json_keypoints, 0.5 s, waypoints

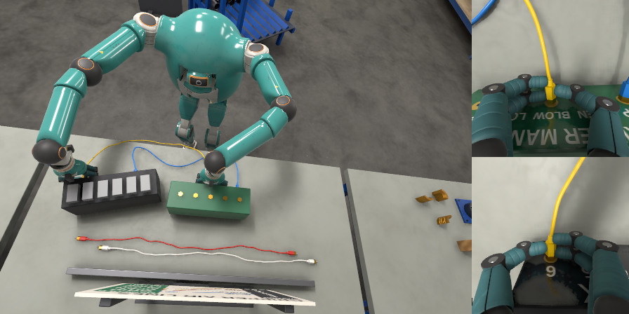R 675 -296 42, -2 -1 -100, -46 89 0, 6, tips 0 -12 128, 12 10 130, -12 12 130. L 585 169 42, -4 0 -100, -4 100 0, 7, tips 0 13 128, 12 -10 130, -12 -11 130. Base. Camera 900 176 924, -46 7 -88, -17 97 17
{"right": {"points": [677.4, -294.5, 162.1, 681.2, -307.3, 42.1, 669.0, -283.8, 42.2], "thumb": [0.0, -12.4, 128.1], "index": [11.5, 10.2, 129.8], "middle": [-11.5, 12.2, 130.4]}, "left": {"points": [589.4, 168.6, 161.9, 584.3, 182.2, 42.1, 585.3, 155.6, 42.0], "thumb": [0.0, 12.8, 128.0], "index": [11.5, -10.4, 130.1], "middle": [-11.5, -11.4, 130.4]}, "base": [0.0, 0.0, 0.000]}

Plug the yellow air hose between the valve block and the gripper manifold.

{"right": {"points": [675.1, -294.6, 162.6, 677.8, -304.5, 42.6, 668.6, -286.7, 42.6], "thumb": [0.0, 3.7, 116.8], "index": [11.5, -5.0, 121.6], "middle": [-11.5, -4.8, 121.3]}, "left": {"points": [588.4, 168.3, 161.7, 584.2, 178.5, 41.8, 584.8, 158.5, 41.7], "thumb": [0.0, -4.2, 117.0], "index": [11.5, 5.1, 120.9], "middle": [-11.5, 3.8, 120.9]}, "base": [1.0, 0.1, 0.001]}
